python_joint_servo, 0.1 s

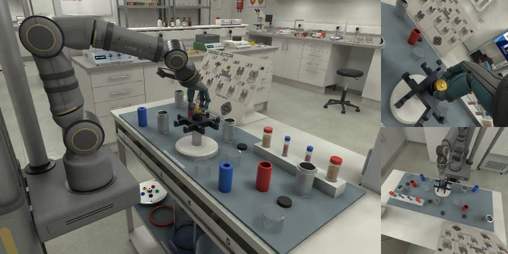R joints 8 -17 -10 123 20 42 -40, 410 -60 157, -1 -1 -100, 98 18 -1, 27, tips 13 18 105, 18 58 106, 3 57 105. Torso joints 502. Base. Camera -64 -711 462, 51 75 -42, 83 -56 1
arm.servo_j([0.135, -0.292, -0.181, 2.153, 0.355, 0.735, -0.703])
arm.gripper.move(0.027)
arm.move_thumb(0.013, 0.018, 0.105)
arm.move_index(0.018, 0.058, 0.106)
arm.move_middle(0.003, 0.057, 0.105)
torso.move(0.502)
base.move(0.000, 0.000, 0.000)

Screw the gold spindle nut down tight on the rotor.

arm.servo_j([0.156, -0.300, -0.147, 2.162, 0.320, 0.713, -0.622])
arm.gripper.move(0.010)
arm.move_thumb(0.016, 0.047, 0.094)
arm.move_index(0.017, 0.042, 0.100)
arm.move_middle(0.004, 0.051, 0.102)
